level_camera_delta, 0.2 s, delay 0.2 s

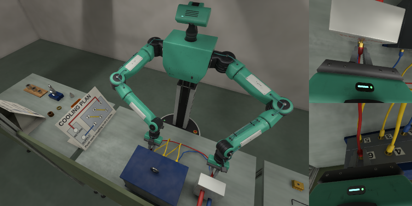R -41 991 468, -16 92 -35, 91 0 -42, 15. L 324 989 306, -19 91 -38, -91 -2 42, 16. Base. Camera 1138, -1 74 67, 100 2 0

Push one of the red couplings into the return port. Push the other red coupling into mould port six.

R501500502501500500485 L496500489499500500485 B500500500
